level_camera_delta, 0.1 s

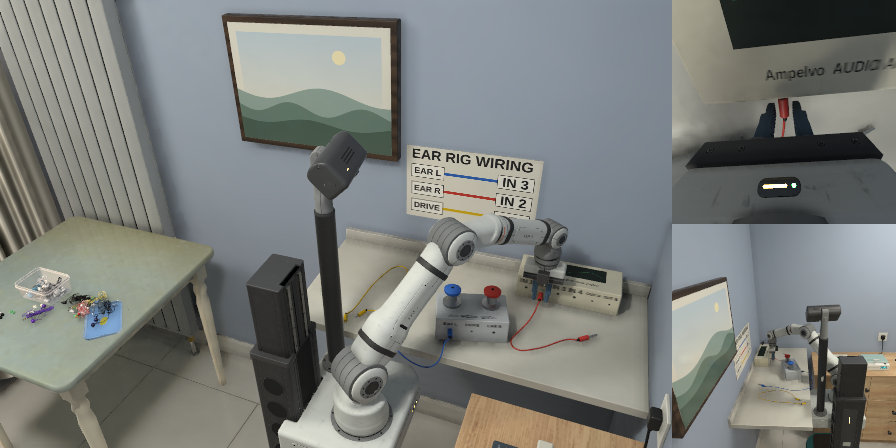R 544 1100 1299, 0 100 0, 91 0 -42, 23. Base. Camera 1144, -3 53 85, 100 6 0

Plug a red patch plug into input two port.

R500500500500500500477 B500500500
